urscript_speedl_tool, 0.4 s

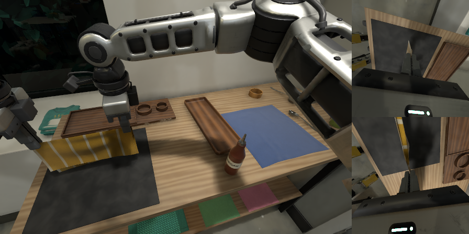R -134 286 300, -2 100 5, -27 -5 96, 2. L -341 286 243, -1 100 5, -28 -5 96, 2. Base. Camera 1238, 0 64 77, 100 0 0

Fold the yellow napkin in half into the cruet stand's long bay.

speedl(in_tool([0.005, 0.067, -0.013, -0.24, 0.00, 0.00]), a=5) # right
rq_move(255) # right
speedl(in_tool([0.004, 0.066, -0.017, -0.25, 0.00, 0.00]), a=5) # left
rq_move(255) # left
set_base([0.000, 0.000, 0.000])
